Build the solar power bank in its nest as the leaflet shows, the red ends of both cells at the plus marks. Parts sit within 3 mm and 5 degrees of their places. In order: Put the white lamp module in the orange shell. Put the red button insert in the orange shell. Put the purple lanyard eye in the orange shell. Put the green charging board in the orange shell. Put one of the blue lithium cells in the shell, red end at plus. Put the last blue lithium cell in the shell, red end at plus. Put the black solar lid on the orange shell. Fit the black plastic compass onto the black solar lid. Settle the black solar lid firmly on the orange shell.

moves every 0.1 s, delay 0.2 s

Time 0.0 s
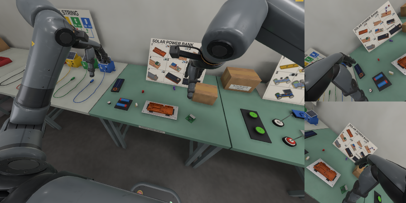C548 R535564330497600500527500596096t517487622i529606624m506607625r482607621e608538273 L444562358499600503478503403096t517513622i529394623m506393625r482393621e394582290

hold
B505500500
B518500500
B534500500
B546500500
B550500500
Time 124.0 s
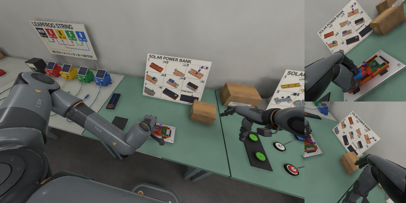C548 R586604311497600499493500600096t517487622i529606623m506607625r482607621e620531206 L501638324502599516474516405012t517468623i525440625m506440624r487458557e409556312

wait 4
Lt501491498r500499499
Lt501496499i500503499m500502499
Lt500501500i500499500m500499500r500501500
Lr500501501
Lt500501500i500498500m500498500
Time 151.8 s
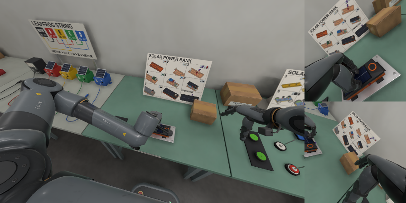C548 R586603311497600499493500600096t517487622i529606623m506607625r482607621e620531206 L507633325499600503473503404018t517473624i525439625m506438625r487459566e410561312

Lt499495500i499506500m500505500
Lt500495500m500505500
Lt500495500
Lt500495500
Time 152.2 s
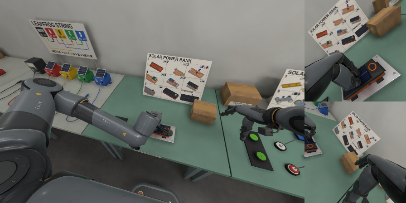C548 R586603311497600499493500600096t517487622i529606623m506607625r482607621e620531206 L507633325499600503473503404005t517466624i524446625m506445625r487459566e410561312

Lt500495500
Lt500497499i500502499m500502499
Lt501488495i499507497m500506497r500500499
Lt503479491i499512495m500510495r500500497
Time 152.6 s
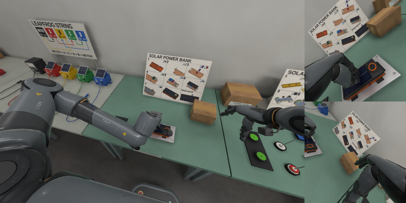C548 R586603311497600499493500600096t517487622i529606623m506607625r482607621e620531206 L507633325499600503473503404000t517461624i524448625m506449625r487459566e410561312

Lt504472486i499515493m500513492
L500502500m500511493r500500497
L500505500r500500497
L500507500t504475488
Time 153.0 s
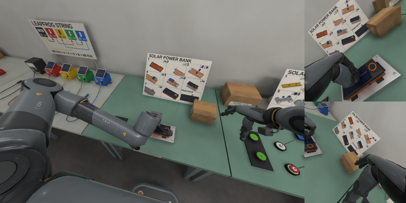C548 R586603311497600499493500600096t517487622i529606623m506607625r482607621e620531206 L507633325499600503473503404000t516457622i524449624m506452623r487459564e410561312

L500508499r500500497
L500509499500500500500
Lr500499497
hold
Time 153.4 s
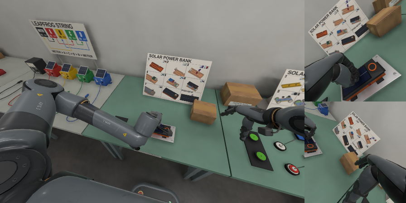C547 R586603311497600500493500600096t517487622i529606623m506607625r482607621e620531206 L507634326499600504473504404000t516457622i524450624m506452623r487459561e410562312

Lr500499498
L500509499r500499498
Lr500499499
hold
hold
